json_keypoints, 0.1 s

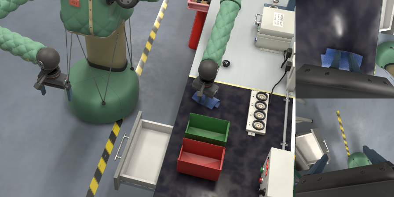R 810 156 929, 0 0 -100, 0 -100 0, 110. L 526 750 769, 0 0 -100, -37 -93 0, 24. Camera 1787 811 2172, -64 -17 -75, -27 96 1
{"right": {"points": [810.1, 156.5, 1048.9, 809.9, 221.2, 928.8, 809.9, 91.2, 929.1]}, "left": {"points": [525.9, 749.5, 889.0, 517.6, 729.2, 768.9, 534.0, 770.3, 769.0]}}

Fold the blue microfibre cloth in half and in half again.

{"right": {"points": [810.0, 156.2, 1049.0, 809.9, 221.0, 928.9, 809.9, 91.0, 929.1]}, "left": {"points": [525.2, 749.0, 886.8, 517.0, 728.7, 766.8, 533.3, 769.8, 766.8]}}
